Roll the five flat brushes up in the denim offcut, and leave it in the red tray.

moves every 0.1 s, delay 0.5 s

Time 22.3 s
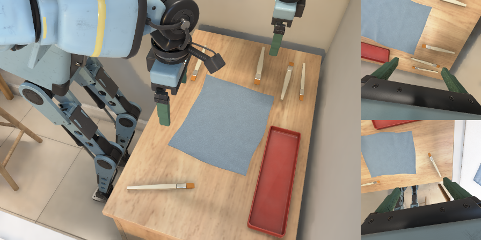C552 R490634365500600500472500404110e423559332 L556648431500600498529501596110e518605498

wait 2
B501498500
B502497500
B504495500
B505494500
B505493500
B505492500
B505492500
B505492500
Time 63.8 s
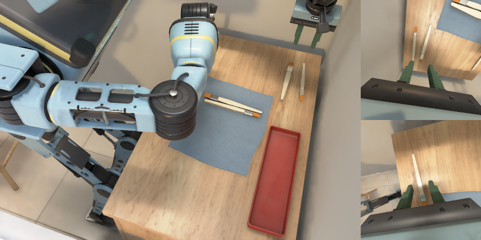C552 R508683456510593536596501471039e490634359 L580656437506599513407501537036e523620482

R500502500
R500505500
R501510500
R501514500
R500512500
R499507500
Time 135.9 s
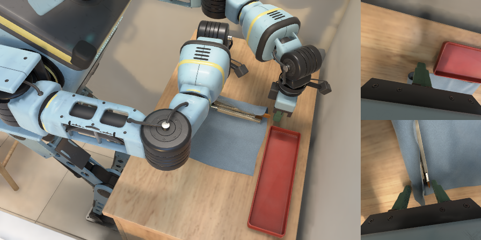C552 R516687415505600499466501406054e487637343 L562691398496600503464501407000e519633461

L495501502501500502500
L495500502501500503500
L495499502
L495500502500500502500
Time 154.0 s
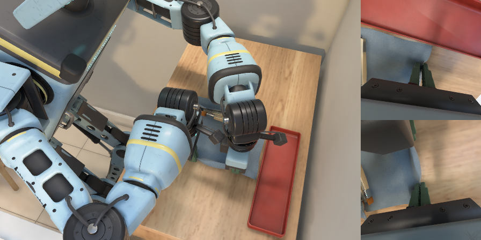C552 R502691366517598499471504404002e460640297 L529691358503600503470504405008e506632432

R504482510498500502500 L503482511498500501500
R503482511e510485513 L504483512498500501500
R503482513498500501500 L504484512499500502500
R504483514498500502500 L505483513499500502500
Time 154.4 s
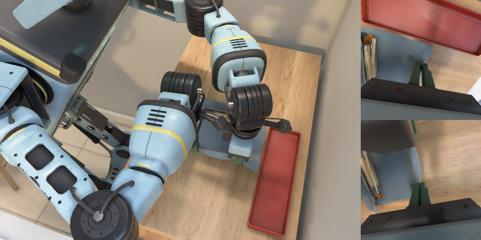C552 R503683369515599496471501404002e464635300 L530683361501600500470500405008e508628436

R504485514 L505484514498500502500
R504486515499500501500e509483516 L505485515
R504486516498500501500e508476517 L504487515499500502500
R505488517498500502500 L505488516498500502500
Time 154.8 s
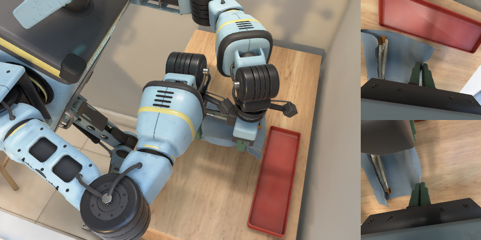C552 R504675373513599493471498404002e468630305 L531675365499600498470498405008e511625442

R506490518 L507488517
R506492518499500501500e509491520 L507490518499500501500
R505490518498500501500e507483521 L506489518499500502500
R504492519e506481523 L505492519499500502500
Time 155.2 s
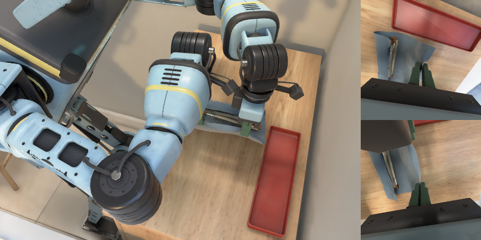C552 R506668379511599491471495404002e473624312 L533668371496600496470495405008e514622449

R505494519499500501500 L505494519499500501500
R505495517499500502500 L505495517499500501500
R504496515 L505495514499500501500
R503498511 L504498511
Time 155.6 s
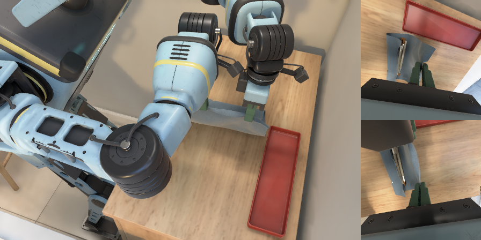C552 R508663387509599489471492405002e477618321 L536663379494600493470492405008e516619457

R502499507 L503499507500500501500
R501500504 L502499504
hold
hold
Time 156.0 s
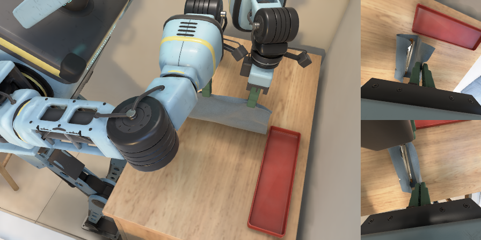C552 R510660395507599486472489405002e479612330 L538660387492599492470490405008e518619465

hold
hold
hold
R500499500
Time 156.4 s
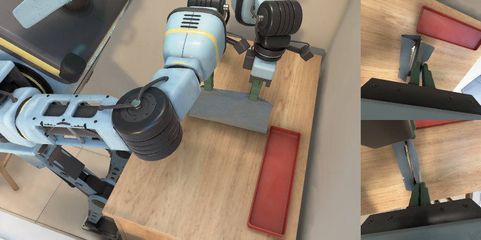C552 R512659398507599486472489405002e480612334 L539659390491599491471489405008e519619468

R500498501500500501500 L500499501
R500496503 L500497502
R500496503 L500495503
R501495503499500500500 L501495504
R501495503 L501494504
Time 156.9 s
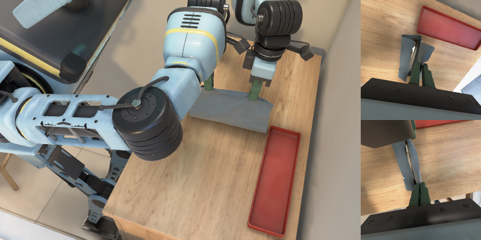C552 R512659398507599486472489405002e480612334 L539659391491599491471489405008e519619468

R501494504 L501494504
R501494504e499494504 L501493505
R501495504 L501494505
R501496504 L501495504
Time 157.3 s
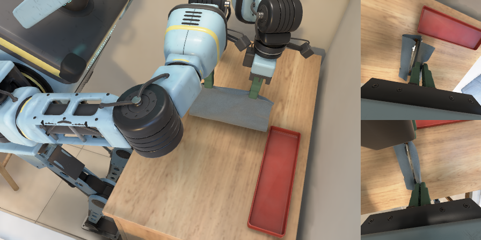C552 R512658399506599486472489405002e481611335 L539658391491599491471489405008e519619469

R501497503e499495503 L501496502
R501498502 L501497502
Re499494502
hold
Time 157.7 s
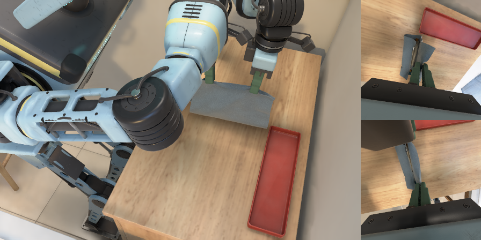C552 R512655401507599486472488405002e481610337 L539655393491599491471489405008e519617470

R500500500
hold
L500500500500500499500
hold
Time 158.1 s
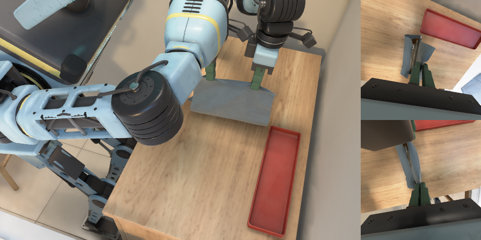C552 R513654402506599486472488405002e480608339 L540654395491599491471489405008e519617471

hold
hold
hold
hold
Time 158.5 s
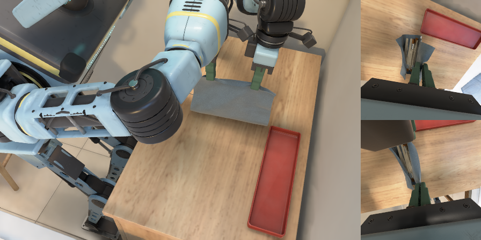C552 R513654402506599486472488405002e480607339 L540654395491599491471489405008e519616471

hold
hold
hold
hold
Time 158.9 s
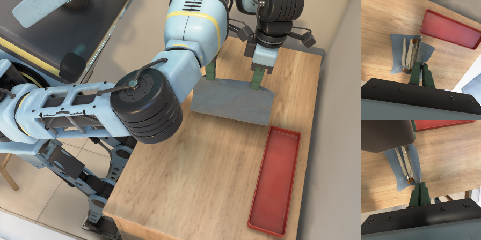C552 R513654402506599486472488405002e480607339 L539654395492599491471489405008e519616471

R499501497 L499501497
R498503493 L498502493
R496504488501500500500 L497503489501500499500
R495505484 L496505485
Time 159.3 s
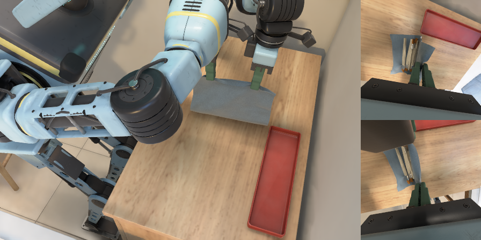C552 R513654402506599486472488405002e480607339 L539654395492599491471489405008e519616471

R494507481501500499500 L496508480501500499500
R494509478501500499500 L495510477501500498500
R493511477501500499500 L494511477501500498500
R492512479502500499500 L493512478501500498500
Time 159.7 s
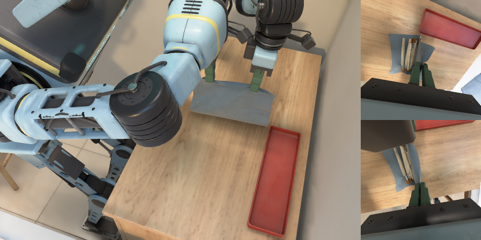C552 R512655400507599486472488405002e480607337 L539654393492599491471489405008e519616470

R493513480502500499500 L494513479501500498500
R494513480502500499500e489506477 L494513480501500498500
R494514480501500499500 L494515481502500498500
R495516481501500499500 L494516481502500498500
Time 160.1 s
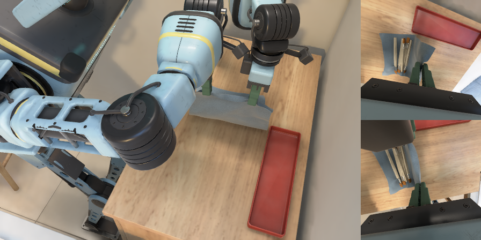C552 R510658392508599488472490405002e478609328 L537658384494600493470492405008e517617462

R495518483502500499500 L495517482501500498500
R495518484502500499500 L495518483501500498500
R495519485501500499500 L496519484501500498500
R495520486501500498500 L496520485502500498500
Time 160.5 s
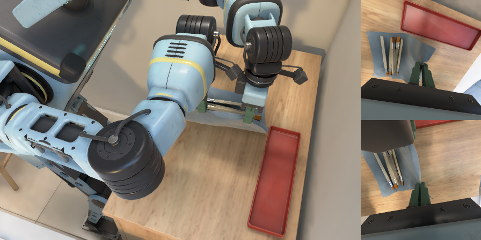C552 R507664383510599491472494404002e473613317 L534664375496600495470494405008e515619453

R495521487502500498500 L497522486
R495521488502500499500 L497522487501500498500
R496522490502500499500 L497522489501500498500
R497522492 L498522491502500498500
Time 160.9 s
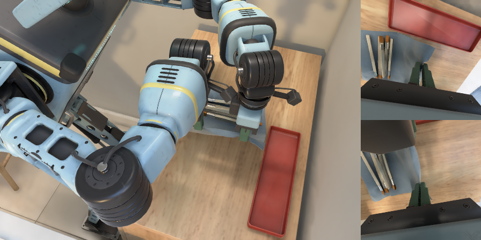C552 R505672375512599493471497404002e469618309 L532671367499600498470497405008e512622445

R498521493501499499500e493509491 L498522492501500498500
R499518494501500499500 L499519494501500498500
R499513497501500499500 L499514497
R499509498501500499530 L499509498500500499524
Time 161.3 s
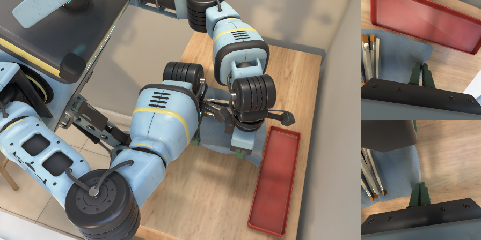C552 R503681369514599495471500404002e465624302 L530681361501600500470500405008e509627437

R499505499 L499506499
R500502500500500500500
hold
R500500500
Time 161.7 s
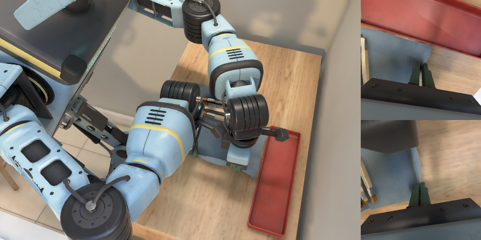C552 R502689367516599497471502404002e462628298 L529690358504600502470503405008e506632432

hold
hold
hold
hold
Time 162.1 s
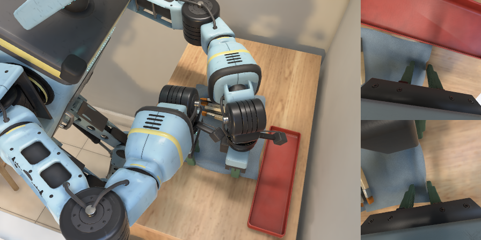C552 R502691366517599498472503404032e461630297 L529692358504600502470503405032e506633432

hold
hold
hold
hold
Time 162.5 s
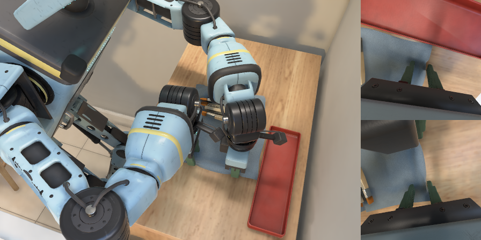C552 R502691366517599498472503404032e461630297 L529692358504600502470503405032e506633432

hold
hold
hold
hold
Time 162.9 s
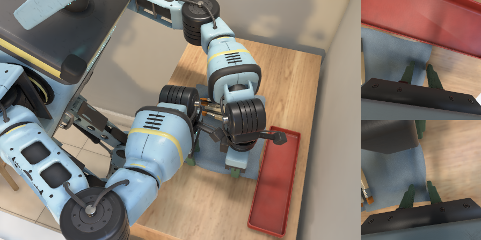C552 R502691366517599498472503404032e461630297 L529692358504600502470503405032e506633432

hold
R500494501 L500495501500500500504
R500488502500500500505 L500488502
R500484504 L501481504500499501500
R502482507499500500500 L503478508
R506480515499500501500 L506478516500500502500
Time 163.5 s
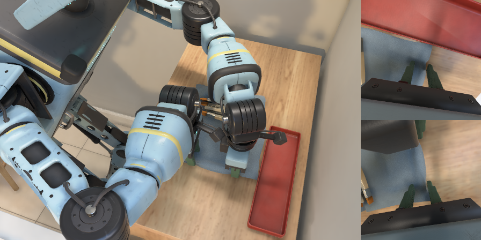C552 R502691366517599498472503404032e461630297 L529692358504600502470503405032e506633432

R509481523499500502500 L507481524
R510483528499500503500e521487526 L509484529499500503500
R509485531500500503503 L509487530
R509491533500500502500 L510491532500500503500
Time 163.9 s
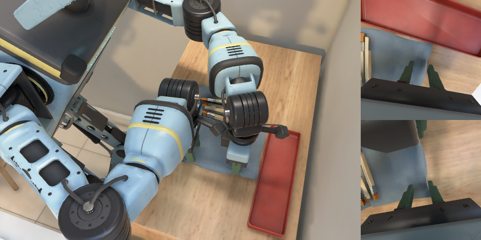C552 R502686367517599498472502404037e461628298 L529686359503600502471503404036e507631433

R509498534500500502500 L510495533
R510499535500500502495 L512497534500500502500
R511497535e515496533 L512498534500500502500e509496531
R512497533501500501500 L511499534501500502500
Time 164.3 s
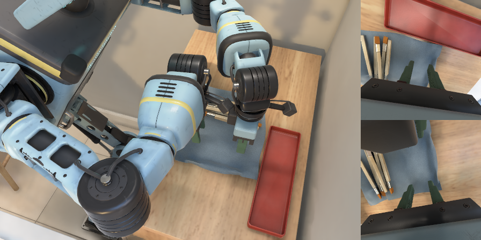C552 R506678378514599496472500404037e468623306 L533678370500600501471501404036e512626443

R512498532501500502500 L511498534501500502500
R512499532500500502500 L511499535500500502500
R512498533500500501500 L512498534500500502500
R509499530500500501500 L510499531500500502500
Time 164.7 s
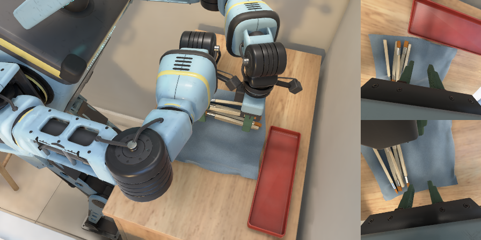C552 R510676393510599496472499404035e477622320 L537676384497600501471500404036e517625457

R507500525 L508499525500500502500
R506500519e503498519 L506500518
R505500513501500501500 L504500512501500501500
R503500507 L502500506
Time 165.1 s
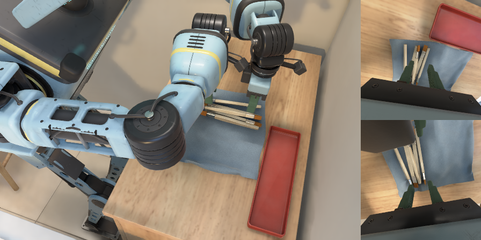C552 R515675407508600496472499404035e483621335 L542675399495600501471500404036e520624471

R501500502500500500500
R500500500
hold
L500501501
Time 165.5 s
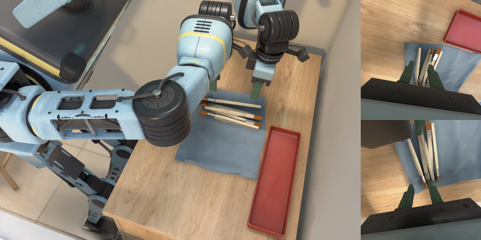C552 R518675417506600496472498404035e485621347 L545675409493600501470499404036e520625481

R500503502 L500502503
R499506505 L500504505
R498509508499500499500 L501507509499500500500
R498510511 L501510512
R499513513499500499500 L500513515499500500500
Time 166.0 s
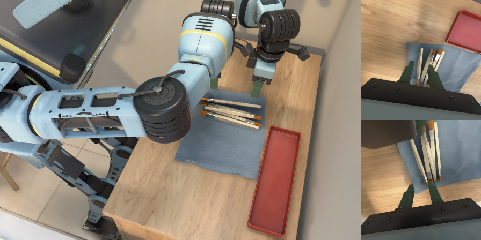C552 R518675418506600497472498404035e486621349 L545675410492600502470500404036e520625481

R500516514499500499503 L500515517499500500503
R501518512 L501517515
R501519509500500500497 L501518512499500500495
R501518506500500500500 L502517506
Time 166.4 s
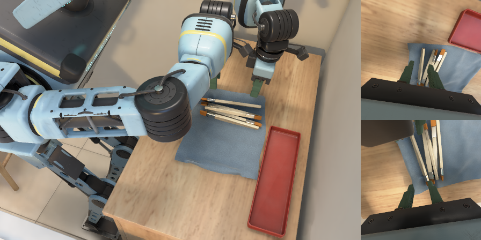C552 R518677420506600496471498404035e486622351 L546677413492600501470499404036e520626484

R500516503e500505504 L502516503
R499512501 L501513501
R499509500 L501508500
L500505500
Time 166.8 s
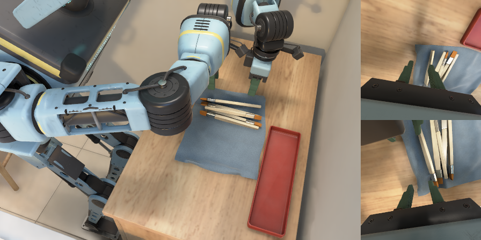C552 R518684426508600495472497404038e487626356 L546683419492600500470498405039e520629491

R500501500
hold
hold
hold
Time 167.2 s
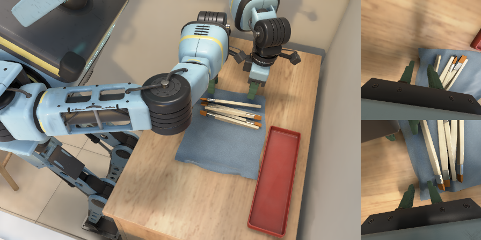C552 R518691428508600494471497404034e487629359 L546689421492600499470497405034e520632493

hold
hold
hold
hold
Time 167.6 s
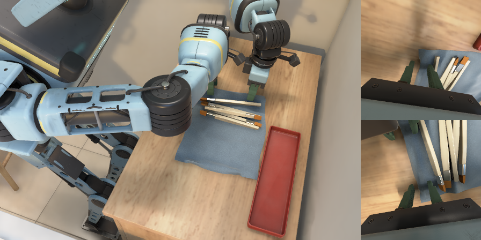C552 R518692428508600495472497404034e487630359 L546691421492600499470497405034e520633493

hold
hold
hold
hold
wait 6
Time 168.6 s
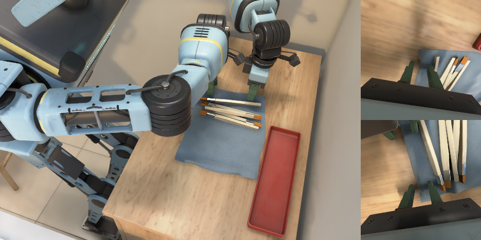C552 R517692428508600495472497404034e487630359 L546691421492600499470497405034e520633493

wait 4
R502502500 L501505500
R503504500 L501509500501500501500
R502504500
L500502500500500500500
hold
hold
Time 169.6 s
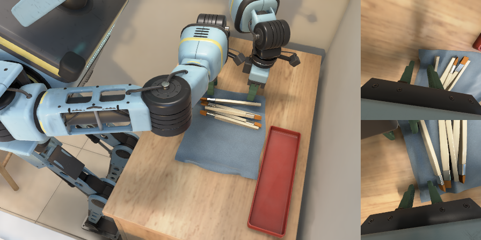C552 R517692428508600495472497404034e487630359 L546691421492600499470497405034e520633493

hold
R500501500 L500501500
L500502500
R500502500 L500502500
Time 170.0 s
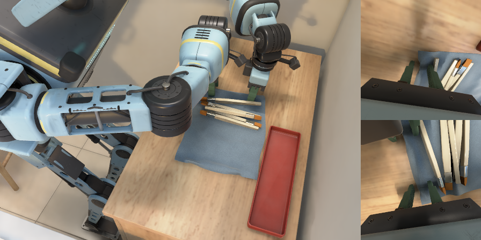C552 R518693428508600495472497404034e487631359 L547693421492600500470498405034e520634492

R500502500 L500502500
R500502500
hold
hold
